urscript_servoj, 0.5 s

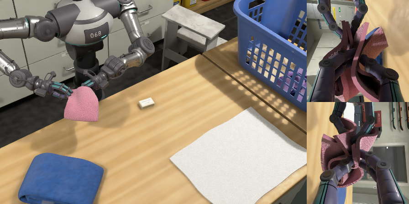R joints 19 110 141 124 -124 23 36, 348 -260 155, 79 60 -14, 11 8 99, 2, tips 0 -8 98, 8 5 99, -8 5 98. L joints 62 -6 118 78 -115 -30 -11, 366 -222 140, 24 -96 -15, -4 15 -99, 2, tips 0 7 94, 8 -6 95, -8 -7 96. Torso joints 299. Camera 1234 -649 1076, -53 46 -71, 61 79 5
servoj([0.3367, 1.9269, 2.4581, 2.1642, -2.1666, 0.3991, 0.6361]) # right
rq_move(250) # right
set_thumb([0.000, -0.008, 0.098]) # right
set_index([0.008, 0.005, 0.099]) # right
set_middle([-0.008, 0.005, 0.098]) # right
servoj([1.0827, -0.1119, 2.0660, 1.3594, -2.0010, -0.5265, -0.1935]) # left
rq_move(250) # left
set_thumb([0.000, 0.007, 0.094]) # left
set_index([0.008, -0.006, 0.095]) # left
set_middle([-0.008, -0.007, 0.096]) # left
set_torso([0.299])

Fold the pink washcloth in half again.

servoj([0.5070, 1.8145, 2.1288, 2.1493, -2.1892, 0.4422, 0.4583]) # right
rq_move(255) # right
set_thumb([0.000, 0.014, 0.085]) # right
set_index([0.008, -0.014, 0.089]) # right
set_middle([-0.008, -0.012, 0.090]) # right
servoj([0.9564, -0.1012, 1.9874, 1.3508, -2.0373, -0.4172, -0.2551]) # left
rq_move(254) # left
set_thumb([0.000, -0.006, 0.087]) # left
set_index([0.008, 0.004, 0.091]) # left
set_middle([-0.008, 0.002, 0.091]) # left
